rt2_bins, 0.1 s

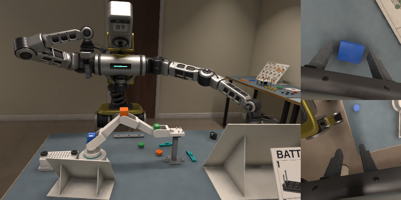R 208 -161 327, 0 0 -100, 100 -6 0, 35. L 480 653 31, 21 15 -97, 60 -80 0, 72. Base. Camera 1268 3 513, -95 14 -28, 14 99 4

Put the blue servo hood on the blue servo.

0 128 128 128 128 128 128 174 128 128 128 128 128 128 181 128 128 128
